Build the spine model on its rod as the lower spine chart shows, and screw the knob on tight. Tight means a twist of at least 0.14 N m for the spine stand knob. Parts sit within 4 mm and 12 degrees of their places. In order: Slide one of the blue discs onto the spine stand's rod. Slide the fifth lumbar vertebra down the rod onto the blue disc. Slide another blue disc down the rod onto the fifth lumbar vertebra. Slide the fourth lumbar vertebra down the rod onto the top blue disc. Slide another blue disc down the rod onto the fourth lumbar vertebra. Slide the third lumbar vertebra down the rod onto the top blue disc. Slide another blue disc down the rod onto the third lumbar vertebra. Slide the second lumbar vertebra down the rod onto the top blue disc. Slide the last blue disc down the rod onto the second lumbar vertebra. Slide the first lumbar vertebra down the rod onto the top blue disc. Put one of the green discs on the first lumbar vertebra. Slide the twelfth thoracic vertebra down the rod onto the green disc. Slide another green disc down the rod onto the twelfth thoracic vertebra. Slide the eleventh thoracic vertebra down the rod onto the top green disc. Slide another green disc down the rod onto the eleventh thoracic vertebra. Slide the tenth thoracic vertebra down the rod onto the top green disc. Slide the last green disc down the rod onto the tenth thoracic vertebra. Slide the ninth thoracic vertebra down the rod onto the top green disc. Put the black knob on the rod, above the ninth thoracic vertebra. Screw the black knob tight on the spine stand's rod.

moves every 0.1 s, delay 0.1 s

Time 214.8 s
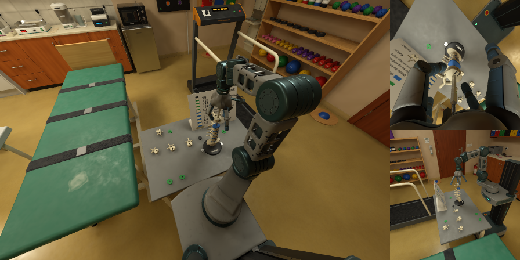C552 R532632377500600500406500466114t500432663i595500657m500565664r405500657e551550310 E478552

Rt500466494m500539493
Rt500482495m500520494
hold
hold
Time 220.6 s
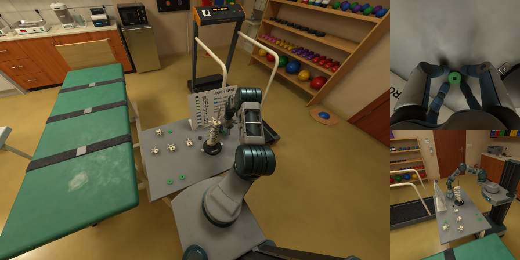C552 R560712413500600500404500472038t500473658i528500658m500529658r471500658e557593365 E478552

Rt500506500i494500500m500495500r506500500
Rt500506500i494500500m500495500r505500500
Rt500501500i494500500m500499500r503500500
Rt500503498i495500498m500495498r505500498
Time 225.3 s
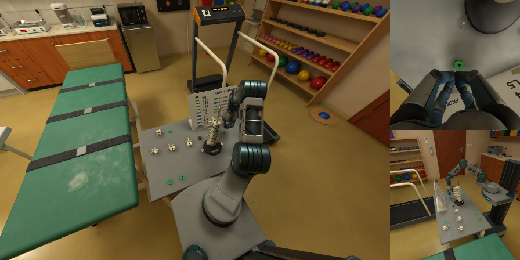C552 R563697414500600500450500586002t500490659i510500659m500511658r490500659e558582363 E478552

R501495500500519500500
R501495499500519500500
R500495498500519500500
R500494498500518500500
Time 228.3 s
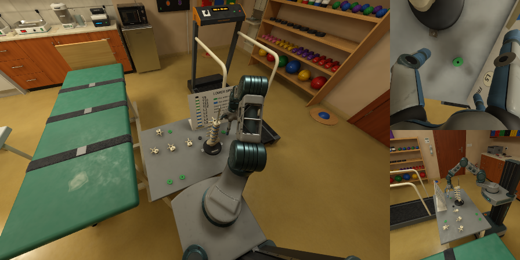C552 R563694413500600500519500598138t500422657i624500638m500578657r376500638e556578362 E478552

R495514501t500512500m500488500
R495514501t500513500m500488500
R497514501t500512500m500488500
R498513501t500512500m500488500
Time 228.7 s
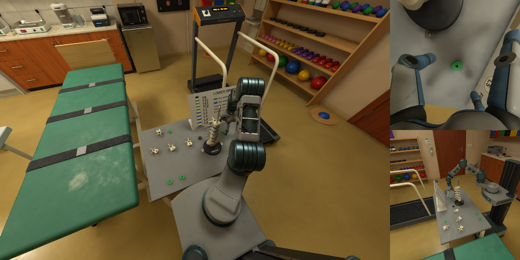C552 R561699413500600500519500598112t500436657i624500638m500566657r376500638e555582365 E478552

R498511500t500512500m500488500
R498508499t500512500m500488500
R498505500t500512493m500488500
R499503500t500512483m500488491
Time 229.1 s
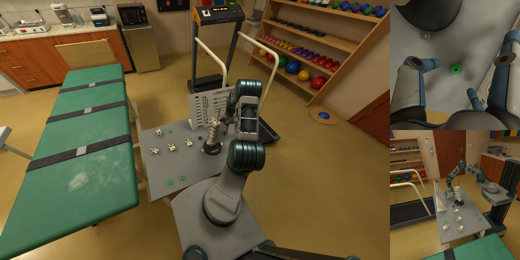C552 R560704413500600500519500598079t500453656i624500638m500551658r376500638e554584366 E478552

Rt500512475m500488482
Rt500512477m500486471
Rt500504488m500488477
Rt500503495m500496488
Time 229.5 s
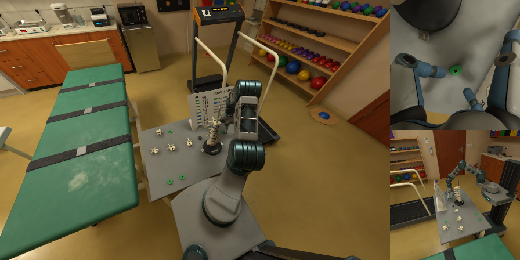C552 R560704413500600500519500598047t500468629i624500638m500534633r376500638e554584367 E478552

Rt500502499m500497495
Rt500502499i499500500m500502504r501500501
Ri500500499m500501499r499500500
Ri500500499m500498498
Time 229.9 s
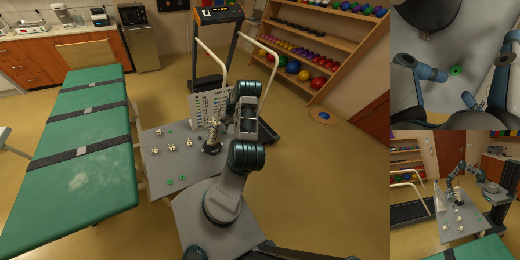C552 R560704413500600500519500598045t500469628i623500639m500533630r376500638e554584367 E478552

Ri501500500
R500503500i499500501
R499507500i500500501
R499512500
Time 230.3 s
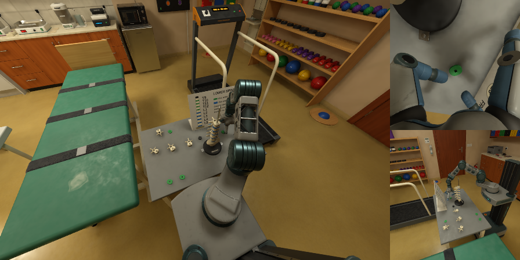C552 R560705413500600500519500598043t500469628i624500638m500531628r375500638e554585367 E478552

R499515500
R499518500e502514503
R499519499
R499518498
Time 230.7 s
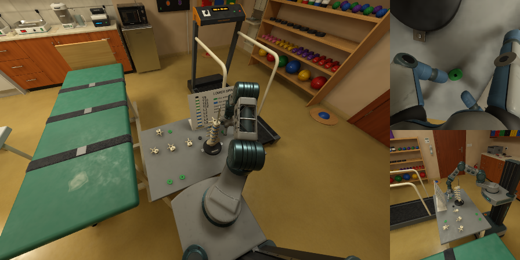C552 R560712413500600499519501598042t500469628i624500638m500530627r375500638e555591369 E478552

R499515499
R499510500
R499505500
hold
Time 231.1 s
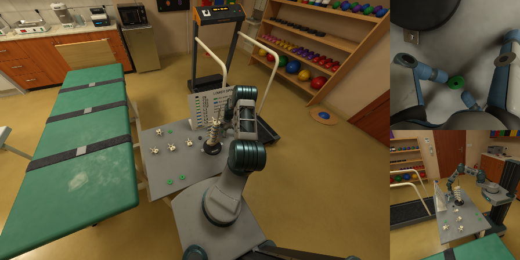C552 R559717413500600500519501598042t500469628i624500638m500530627r375500638e555594370 E478552

hold
R500501500r499500499
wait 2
R500501500i500500499
R500503500
R500504500
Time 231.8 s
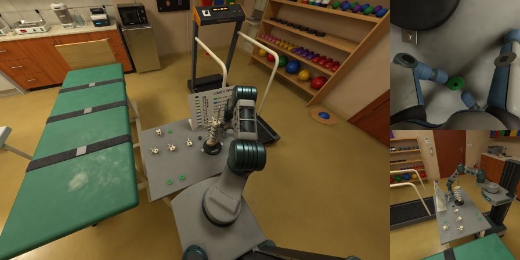C552 R559718413500600500519500598042t500469628i625500637m500530627r374500636e555594371 E478552

R500504500i500500499
Rr501500501
hold
Ri501500499r502500502
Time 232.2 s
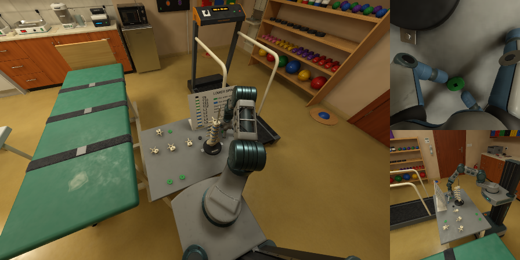C552 R559718413500600500519500598042t500469628i625500637m500530627r374500636e555595371 E478552

Ri499500501
R500503500i502500498r503500502
Ri501500499
Rr505500504
R500503500i501500500r504500504
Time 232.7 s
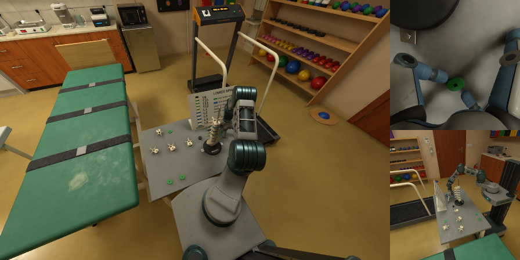C552 R559718413500600500519500598042t500469628i626500636m500530627r374500636e555595371 E478552

R499504500r505500505
R499505500i497500503
R499506500i494500505r505500505
Ri494500506r506500506
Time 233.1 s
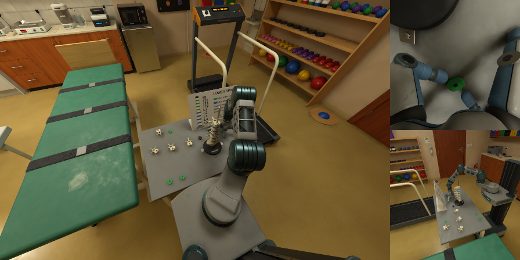C552 R559718413500600500519500598042t500469628i628500634m500530627r373500635e555595371 E478552

Rr507500506
Ri495500505r507500506
Ri493500507r508500507
Ri494500506
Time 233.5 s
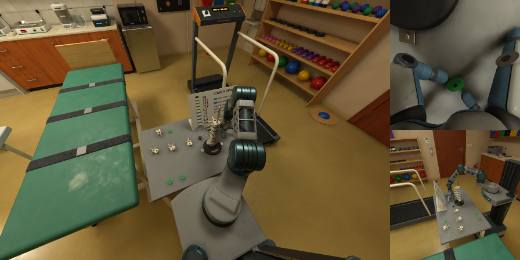C552 R559718413500600500519500598042t500469628i627500635m500530627r373500635e555595371 E478552

hold
Ri493500506
Rt500505500i494500505m500495500r506500506
Ri496500503r504500504
Rt500505499i497500503m500495500r503500503
Rt500505499m500495500
Rt500505500m500495500
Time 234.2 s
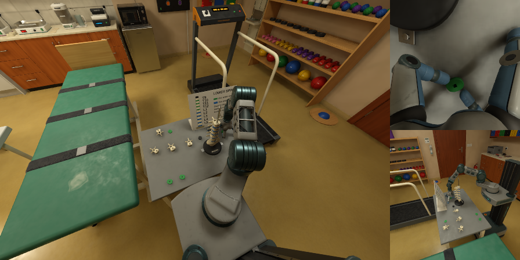C552 R559718413500600500519500598031t500475627i627500635m500525627r373500635e555595371 E478552

Rt500505500m500495500
Rt500505500m500495500
Rt500500499m500499500
Rt500500499i495500505m500498498r504500504
